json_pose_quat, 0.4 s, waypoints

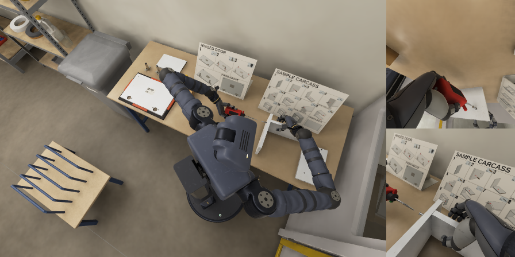R 510 62 119, -24 35 -91, 73 68 7, 49, tips 15 15 124, 21 79 126, 4 79 125, -13 80 122, -27 82 110. L 345 294 95, 58 -81 -3, 36 23 91, 35, tips 19 -23 124, 17 -73 125, 3 -72 125, -13 -62 120, -27 -67 109. Base. Camera -95 -177 1282, 11 40 -91, 86 -50 -11
{"right": {"position": [0.510, 0.062, 0.119], "rotation": [0.184, -0.383, -0.898, -0.115], "gripper": 0.049, "thumb": [0.015, 0.015, 0.124], "index": [0.021, 0.079, 0.126], "middle": [0.004, 0.079, 0.125], "ring": [-0.013, 0.080, 0.122], "little": [-0.027, 0.082, 0.110]}, "left": {"position": [0.345, 0.294, 0.095], "rotation": [0.694, 0.618, 0.363, 0.066], "gripper": 0.035, "thumb": [0.019, -0.023, 0.124], "index": [0.017, -0.073, 0.125], "middle": [0.003, -0.072, 0.125], "ring": [-0.013, -0.062, 0.120], "little": [-0.027, -0.067, 0.109]}, "base": [0.000, 0.000, 0.000]}

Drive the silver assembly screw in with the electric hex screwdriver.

{"right": {"position": [0.508, 0.063, 0.115], "rotation": [0.183, -0.383, -0.898, -0.115], "gripper": 0.047, "thumb": [0.015, 0.017, 0.124], "index": [0.021, 0.077, 0.126], "middle": [0.004, 0.077, 0.125], "ring": [-0.013, 0.078, 0.122], "little": [-0.027, 0.081, 0.110]}, "left": {"position": [0.345, 0.294, 0.096], "gripper": 0.020, "thumb": [0.020, -0.067, 0.104], "index": [0.019, -0.042, 0.114], "middle": [0.005, -0.055, 0.119], "ring": [-0.013, -0.063, 0.121]}}
